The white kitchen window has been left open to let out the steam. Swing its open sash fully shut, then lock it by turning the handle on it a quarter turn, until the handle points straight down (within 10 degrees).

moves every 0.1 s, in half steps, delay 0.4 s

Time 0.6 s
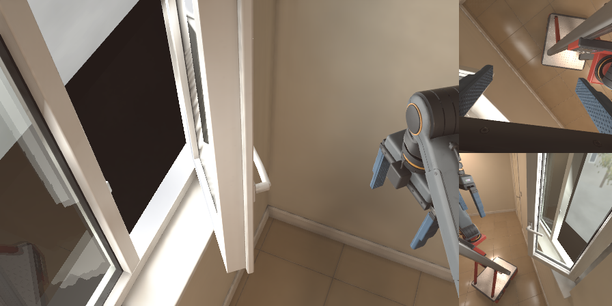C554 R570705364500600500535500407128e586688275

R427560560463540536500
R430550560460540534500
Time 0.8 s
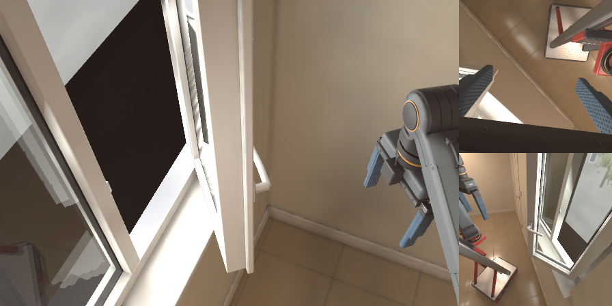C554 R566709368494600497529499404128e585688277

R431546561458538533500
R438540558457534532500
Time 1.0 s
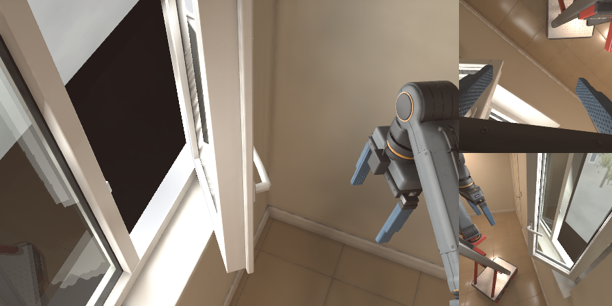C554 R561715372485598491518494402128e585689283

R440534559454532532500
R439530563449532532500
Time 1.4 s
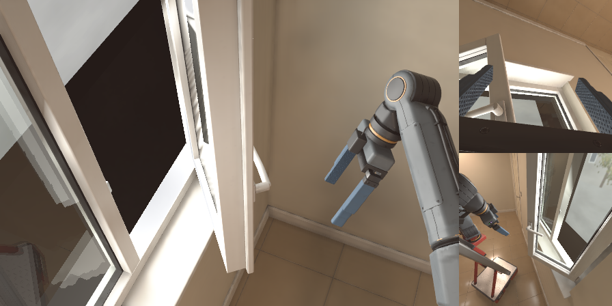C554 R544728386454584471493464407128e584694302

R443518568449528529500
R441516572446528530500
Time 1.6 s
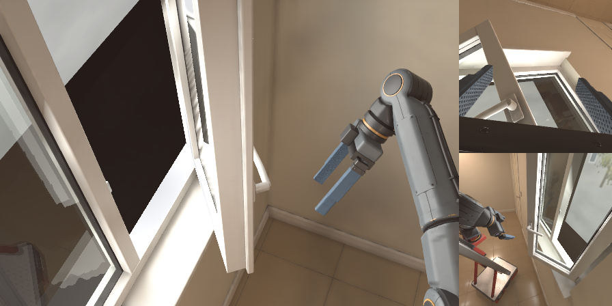C554 R540730391445576465488452413128e585698312

R439512571449528529500
R443508566454528525500
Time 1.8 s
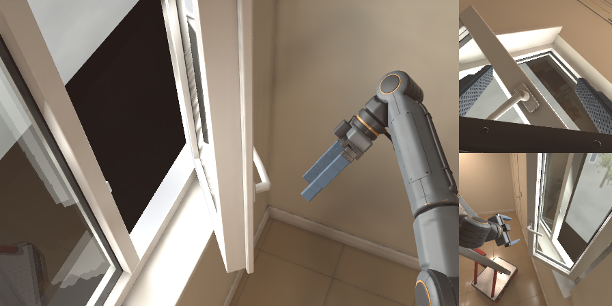C554 R533733397433562459486435425128e585703322

R449506555461524521500
R468502536475516513500
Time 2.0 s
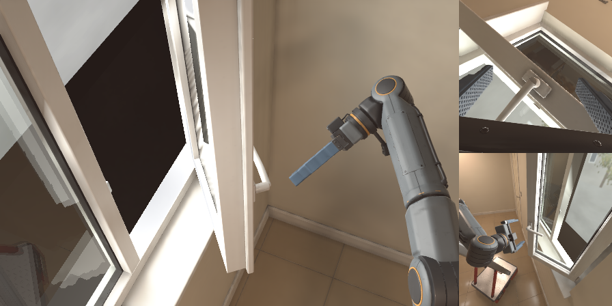C554 R526736406421543456487418444128e585709330

R485500517489508507500
hold
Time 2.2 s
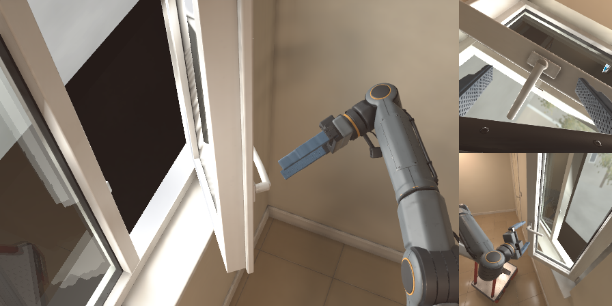C554 R520737414414527458491408461128e585714337

hold
R478504510491506504460
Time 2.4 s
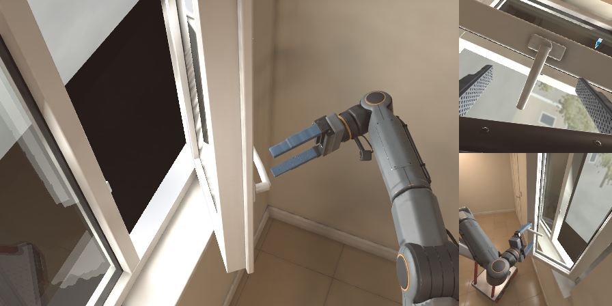C554 R515738419409516461494404474128e584718341

R457508520480512506460
R442510521472514506460
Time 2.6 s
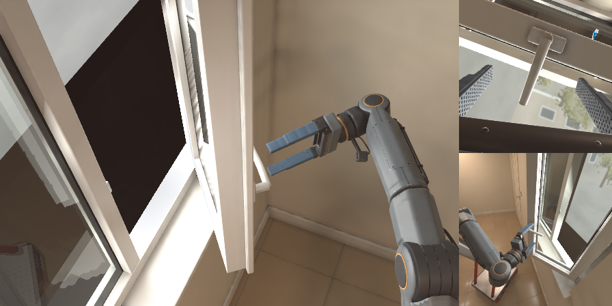C554 R514738420408513463495403477128e584719342

R446506511474514507500
R457502504481512504500
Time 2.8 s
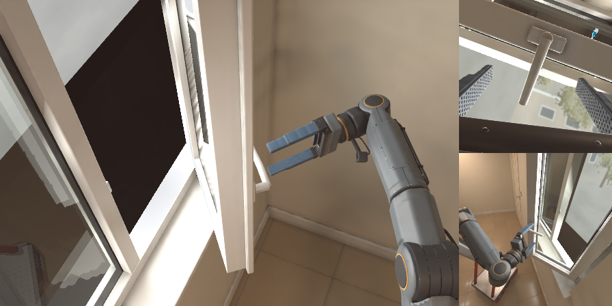C554 R514738420408513463495403477128e584718341

R471500501486508503460
R487498499493504503460
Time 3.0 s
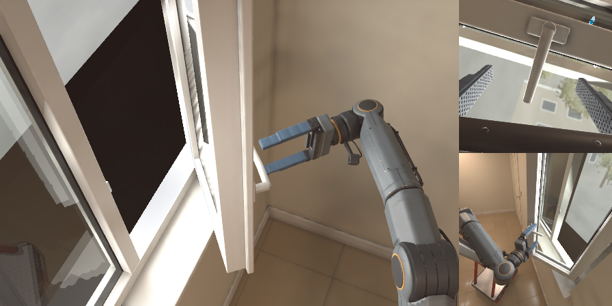C554 R508739423406507467497401487128e582719342

R494502499497502501460
R500500500500500500460
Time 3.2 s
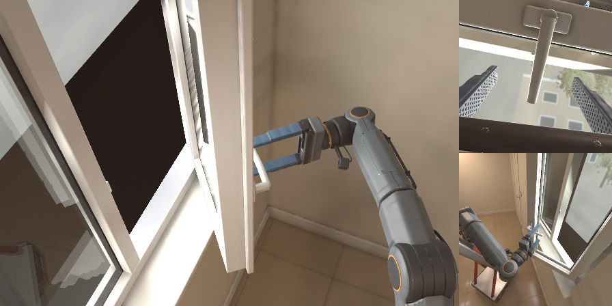C554 R504739423405503470499400494114e580719341

R500500500501500498467
hold
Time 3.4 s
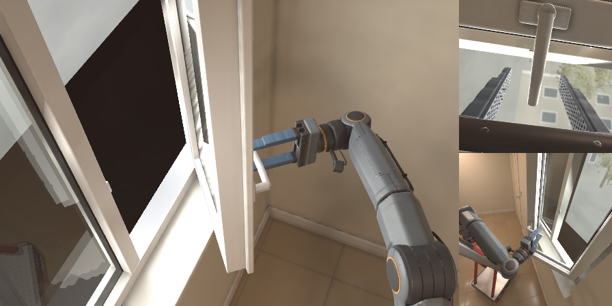C554 R500739423404500472500400499073e579718340

R500502500
R496502500
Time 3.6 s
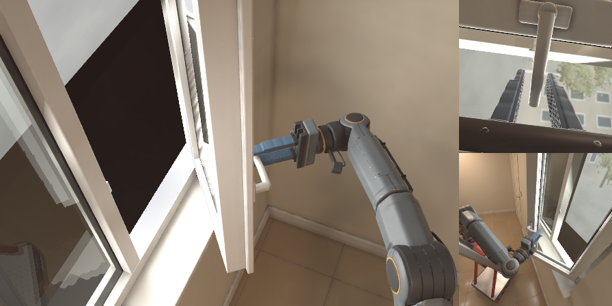C554 R500739423404500473500400501023e579717340

R475502494500508500500
R447502486500518500500
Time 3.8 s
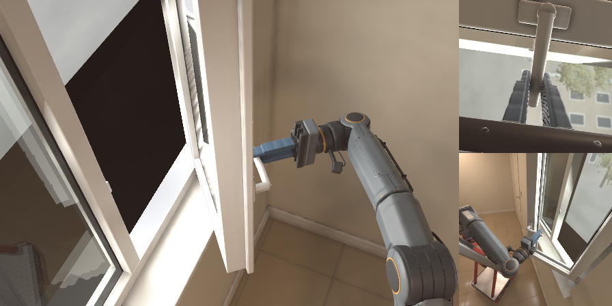C554 R500739423404500473500400500017e579717340

R416502480498528499500
R400502482498532499500
R394502488498534499500
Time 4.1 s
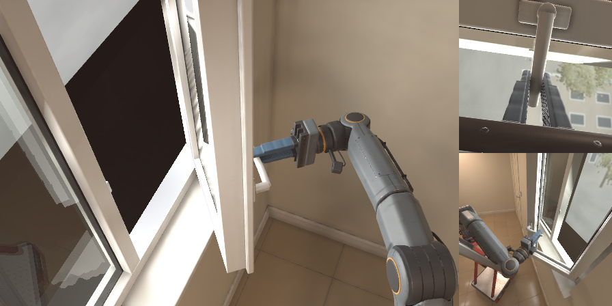C554 R500739423404500473500400500017e579717340

R393502494499532497500
R393504502498532496500
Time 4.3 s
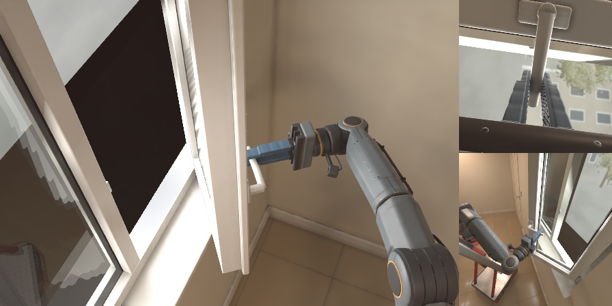C554 R495739422402499479501400500017e578714336

R394504507497532498500
R399504515498532499500
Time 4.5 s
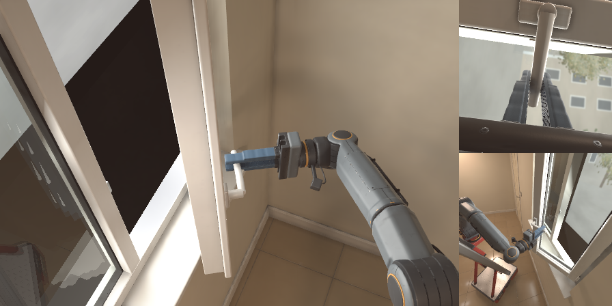C554 R485739420400499491501400500017e575708328

R403504520498530499500
R419504520497524498500
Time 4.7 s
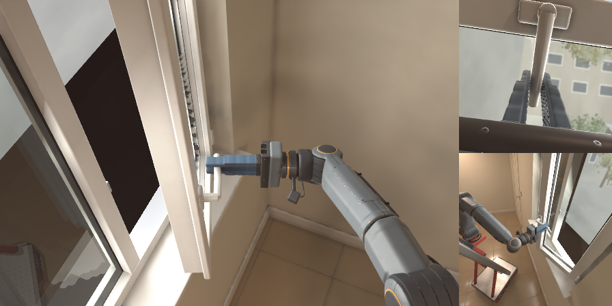C554 R473739419400499504501400499017e572704321

R439504518497518498500
R460504515497512501500
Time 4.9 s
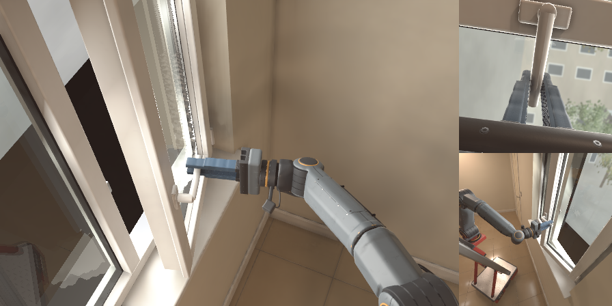C554 R462739419402499517501400499017e568701316

R471504513497510501500
R479506511497506501500
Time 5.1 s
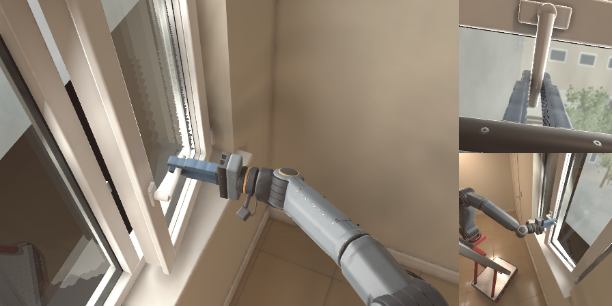C554 R454739421404499526501400499017e564701313

R486506508497504501500
R492506505
